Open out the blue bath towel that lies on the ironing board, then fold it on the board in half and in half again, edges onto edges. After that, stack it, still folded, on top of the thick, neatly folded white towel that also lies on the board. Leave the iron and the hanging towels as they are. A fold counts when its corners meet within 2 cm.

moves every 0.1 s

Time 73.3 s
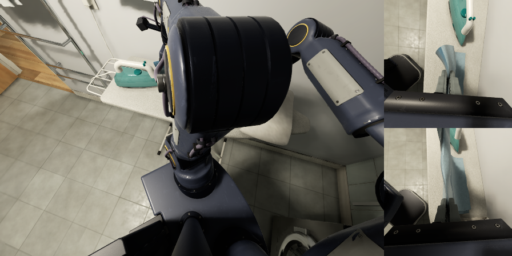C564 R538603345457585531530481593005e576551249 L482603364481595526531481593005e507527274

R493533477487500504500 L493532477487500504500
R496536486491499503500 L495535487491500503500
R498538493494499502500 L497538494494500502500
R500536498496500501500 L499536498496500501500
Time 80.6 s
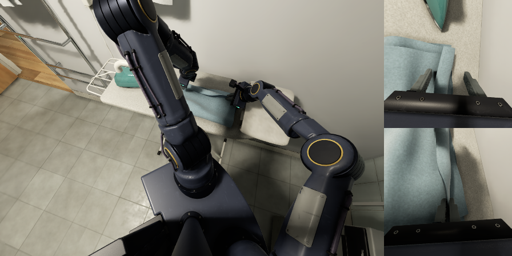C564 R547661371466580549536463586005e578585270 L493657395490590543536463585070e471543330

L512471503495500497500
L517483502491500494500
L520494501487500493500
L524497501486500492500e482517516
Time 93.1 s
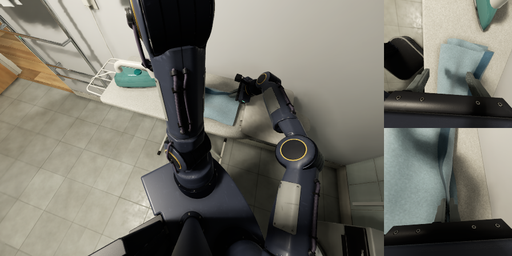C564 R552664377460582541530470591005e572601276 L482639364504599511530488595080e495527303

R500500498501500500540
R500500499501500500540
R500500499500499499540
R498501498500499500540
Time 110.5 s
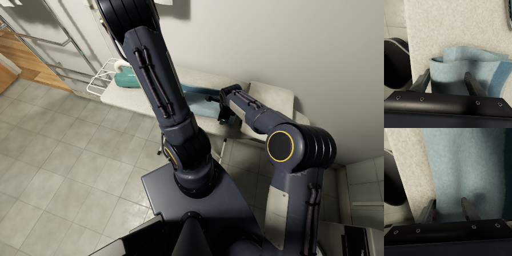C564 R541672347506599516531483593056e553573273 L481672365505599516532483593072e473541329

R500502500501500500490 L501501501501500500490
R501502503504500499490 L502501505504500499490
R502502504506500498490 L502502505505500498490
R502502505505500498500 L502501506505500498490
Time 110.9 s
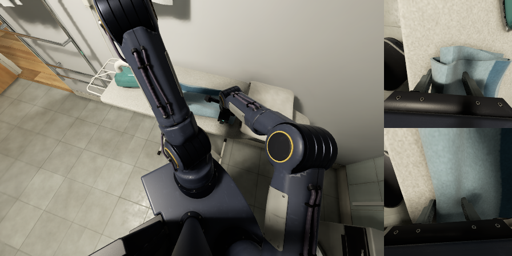C564 R542672349508597522531477592053e553572273 L481672367507597522531477592062e472541329

R502501504503500499500 L502501505503500499490
R500502500501500500490
R500502499500500500490 L500501500500500500490
R499504498500500500490 L500501498500500500490
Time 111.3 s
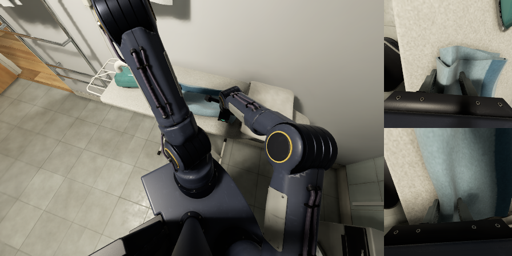C564 R542671350508597524531474592030e552572272 L482671368508597523531475592043e471542329

hold
R500504497499500500503
hold
hold
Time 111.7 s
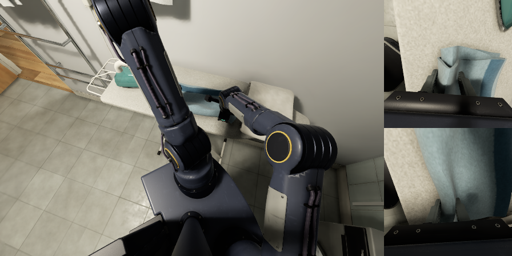C564 R542671350509597524530474592029e552572272 L482671368508597524531475592043e471542329

R500504498501500500490 L501501501503500499490
R500504500504501499490 L501501503506500498490
R501503502506501498490 L501501505508500497490
R501502503507500498490 L502501506509500497490
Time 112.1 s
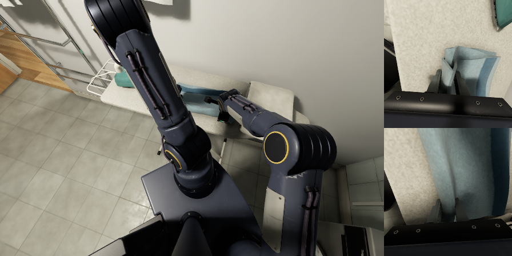C564 R542672351511595530531468590025e550570272 L482671370511594532530466589027e468542328

R501502501506500498490 L502501506508500498490
R501502501505500498490 L502501505507501498490
R501503501502500499490 L500502503504500499490
R500503500501500500490 L499502502502500500490
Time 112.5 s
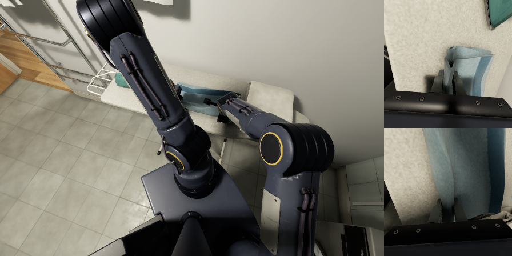C563 R542671352512593536530462588020e548568271 L483671371513591539529459586017e464543327

R501503500500500500490 L499503502500500500491
R501504500500500500490 L499504502500500500492
R500505501499500500491 L498505502500500500493
R500505501499500500491 L498505502500500500493
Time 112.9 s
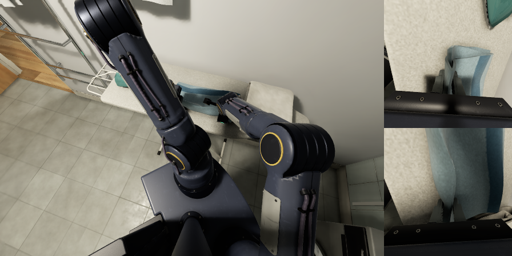C563 R542671352513593536529462588018e547568271 L483670372514591540529458586015e464543327

L498505501499499501493
R501505500500500501492
R501505500500500501491
R501505500500500500492 L498505502500500500500
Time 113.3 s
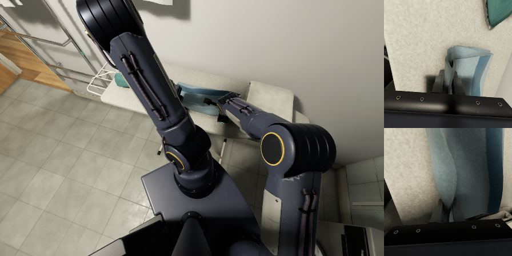C563 R542671352512592536529462588016e548568271 L483670372513591539529458586014e464543327

hold
hold
hold
R502497504 L499497505498500501500
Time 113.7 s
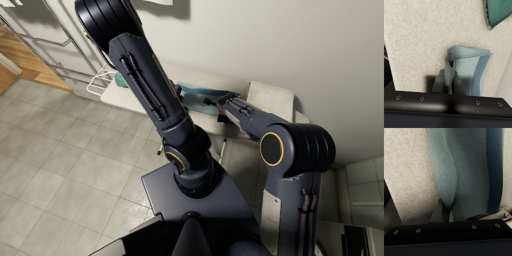C563 R542671352512592536529462588017e547568271 L483670372514591539529458586014e464543327

R503488508498501501500 L500488510
R505477513 L501478515497499502494
R506467515498500501500 L502469517497499502494
R507461515 L505462517497500502494
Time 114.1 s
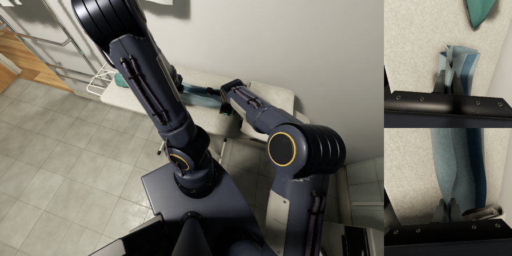C564 R544661356511593534530464589011e551567270 L484661377512593536529462588011e468538319

R508459513499500500494 L506460516496500502494
R508459509498502500494 L510460516497502501500
R508460504497504501494 L511460513497505501500
R508459499497506501500 L512459511497507501500e530490485
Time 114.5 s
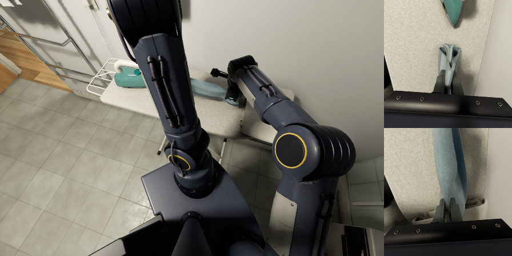C564 R547644361511595530533468589010e553566268 L488644383511595530533468589011e485531313

R509459494497508501495 L513460508496508501500e518493485
R507461491496508502495 L514460506496508502500e511495486
R507465490497507502495 L512464505497507502500
R506474492498506501500 L509473503498506501500
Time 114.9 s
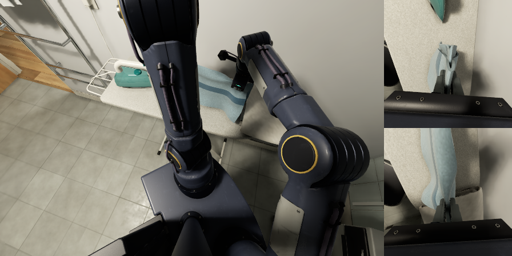C564 R550627358512596525542473586009e553562266 L494628387511596525542473587011e491528307

R504482493498505500500 L506481502498505501500
R502490496 L503490500
hold
hold
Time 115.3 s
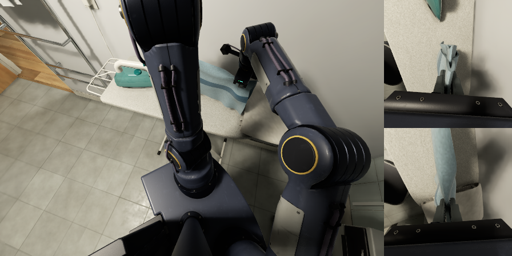C564 R552621357513597523546474585009e552561266 L496622388512597522545475585011e492528306

hold
hold
L499500499
hold
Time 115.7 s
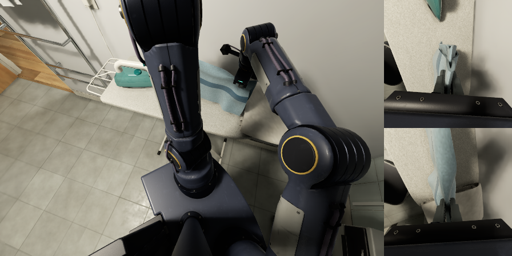C564 R552621357513597523546474585009e552561266 L496622388512597522545475585011e492528306

hold
hold
hold
hold
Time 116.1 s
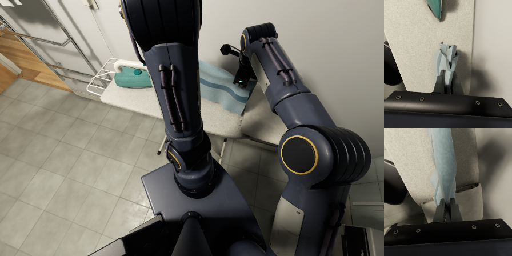C564 R552622357513597523546474585009e552561266 L496622388512597522545475585011e492528306

hold
hold
hold
hold
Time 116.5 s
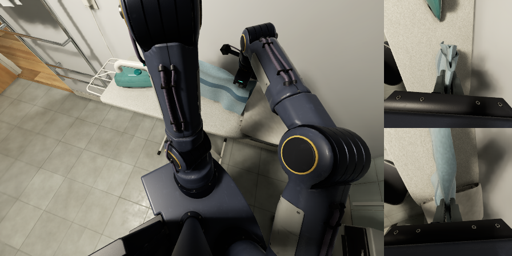C564 R552622357513597523546474585009e552561266 L496622388512597522545475585011e492528306

hold
hold
hold
hold
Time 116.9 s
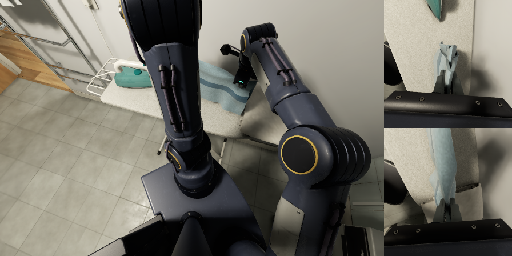C564 R552622357513597523546474585009e552561266 L496622388512597522545475585011e492528306

hold
hold
hold
R500500495499504501500 L505500500499505501500
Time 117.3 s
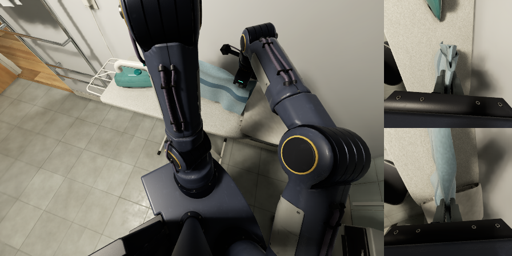C564 R552622357512597522546474585009e552561266 L496622388512597522546475585011e492528306

R501500492498508502500 L512500502498509502500
R501500489497512503500 L519500505498512503500
R500500486497515504500 L525499506497515504500
R500500485497517505500 L529499507497517505500
